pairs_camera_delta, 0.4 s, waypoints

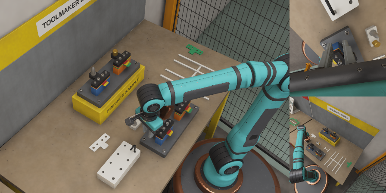R 14 143 1410, -3 61 79, -66 -60 45, 24. Camera 1292, 7 -65 -76

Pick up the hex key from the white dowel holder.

position x=-49 y=+31 z=-26 rotation rx=+2.2 ry=-8.3 rz=-11.8
